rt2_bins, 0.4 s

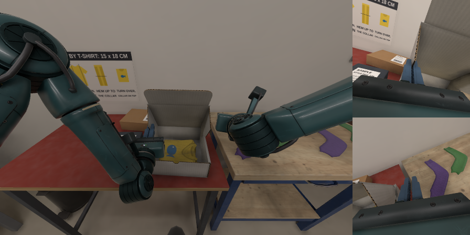R 465 -195 208, 87 -28 -40, -30 -95 1, 6. L 477 96 165, 100 2 8, 2 -100 6, 3. Base. Head 0 32. Camera 119 0 430, 85 0 -52, 0 -100 0

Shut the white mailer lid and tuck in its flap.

0 136 121 156 143 178 142 238 128 128 128 128 128 128 247 128 128 128 128 128
